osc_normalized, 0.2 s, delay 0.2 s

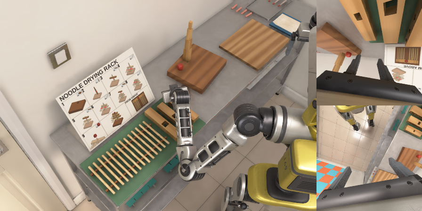R 340 29 445, 0 0 -100, 0 100 0, 110. L 338 520 113, 67 29 -69, -44 90 -5, 49. Base. Camera -570 427 1253, 58 10 -81, 17 -99 0

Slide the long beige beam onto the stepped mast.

[0.000, 0.000, 0.000, 0.000, 0.000, 0.000, -1.00, -0.255, -0.013, -0.034, -0.017, 0.048, 0.230, 0.12, 0.000, 0.000, 0.000]
